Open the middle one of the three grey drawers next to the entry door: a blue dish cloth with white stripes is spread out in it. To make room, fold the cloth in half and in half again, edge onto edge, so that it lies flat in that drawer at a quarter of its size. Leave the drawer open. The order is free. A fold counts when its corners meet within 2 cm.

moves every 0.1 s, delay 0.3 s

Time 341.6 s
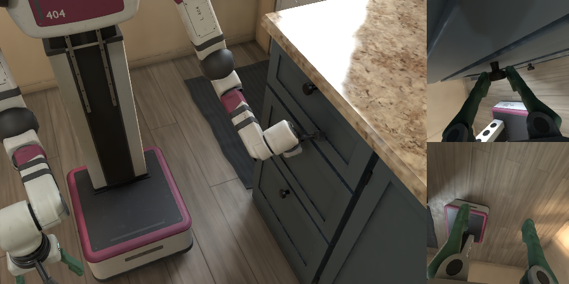C548 R417704339500600500408500461100e399649397 L560716447533574559533550420031e503653456

hold
hold
L495500498
L487500495500498502500
L475500490499497504500
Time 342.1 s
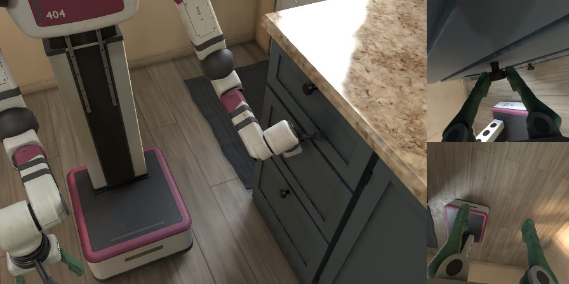C548 R417704339500600500408500461100e399649397 L560716447533574559533550420030e503653456

L461500484498495507500
L453500482497495508500
L455501482497495508500
L457501483497495508500
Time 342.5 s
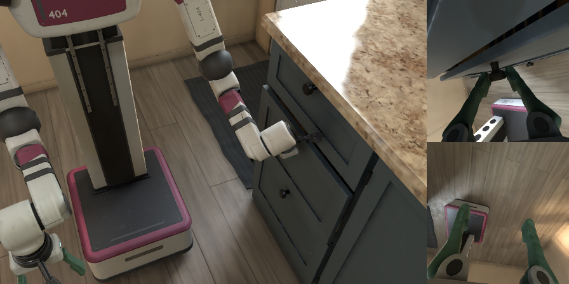C548 R418703339500600500408500461100e399649397 L552716444527576559533550420030e499654455

L458501484497495508500
L457502484497495508500
L456502484497495508500
R499500500 L456502484497495508500
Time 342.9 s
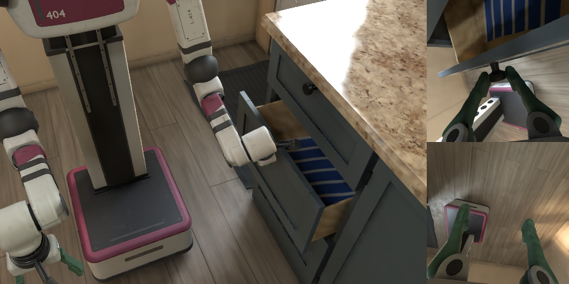C548 R418704339500600500408500462100e399649397 L533716436515581557533550420030e491656453

L459502485497495508500
L465502488497496507500
L474502492
L483502496499499502500
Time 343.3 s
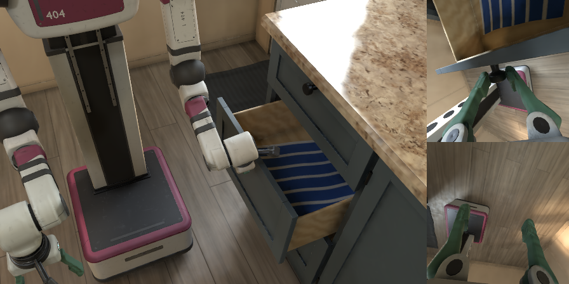C548 R417704338500600500408500461100e399649397 L516716429502584554533550420030e483656449

hold
hold
hold
L500500501500500500500
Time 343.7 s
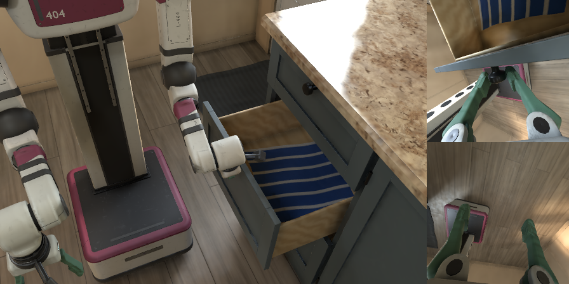C548 R417704338500600500408500461100e399649397 L509716426499585553533550420030e479656448

hold
hold
hold
L500500500
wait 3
L500500500500500500522
hold
hold
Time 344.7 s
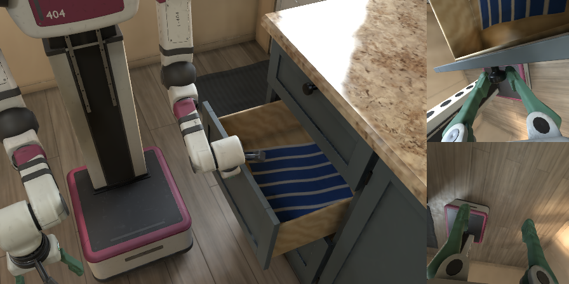C548 R417704339500600500408500461100e399649397 L509716426498585553533550420030e479655448

hold
R501500500
hold
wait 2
L499500501499500500500
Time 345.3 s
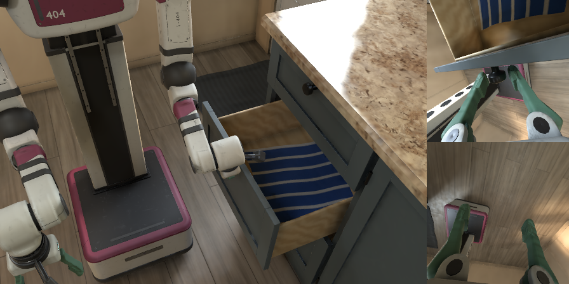C548 R417704339500600500408500461100e399649397 L509716426498585553533550420048e479655448

L498500501496500501500
L495501499493499503500
L491501496489499504500
R499500500 L488500494485499504500
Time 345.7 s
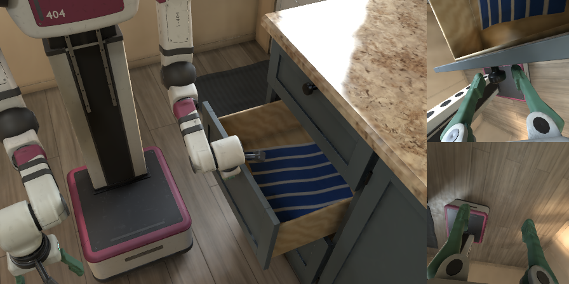C548 R418704338500600500408500461100e399649397 L508716426498586552533549419052e479656449

L487497493483499504500
L489493494483499503500
L495486496482498503500
L503479499482499503466
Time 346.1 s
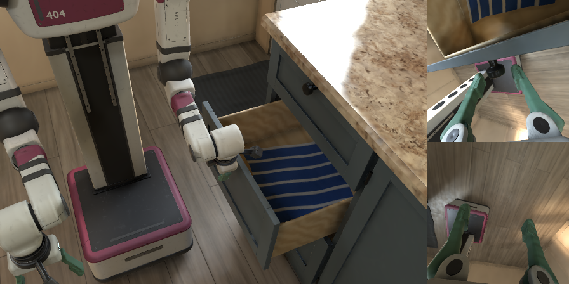C548 R417704338500600500408500461100e399649397 L504716424492594535532535412052e474658456

L515473502483500503500
L525471504485502503500
L532475507489504503500
L536484511495507504500
